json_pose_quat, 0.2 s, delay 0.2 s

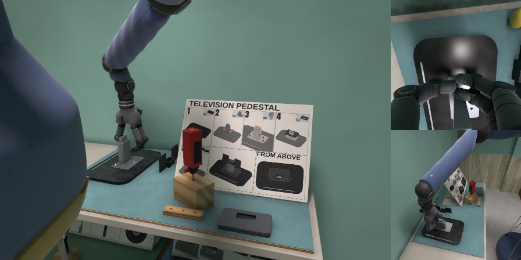R 931 65 870, -2 -3 -100, -35 -94 4, 0, tips 0 -11 158, 15 8 159, -15 8 160. Base. Camera -116 -339 1290, 95 13 -29, 13 -99 -1
{"arm": {"position": [0.931, 0.065, 0.870], "rotation": [0.017, 0.984, -0.176, -0.006], "gripper": 0.000, "thumb": [0.000, -0.011, 0.158], "index": [0.015, 0.008, 0.159], "middle": [-0.015, 0.008, 0.160]}, "base": [0.000, 0.000, 0.000]}

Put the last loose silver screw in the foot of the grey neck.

{"arm": {"position": [0.932, 0.065, 0.862], "rotation": [0.016, 0.984, -0.177, -0.004], "thumb": [0.000, -0.010, 0.157], "middle": [-0.015, 0.007, 0.159]}}
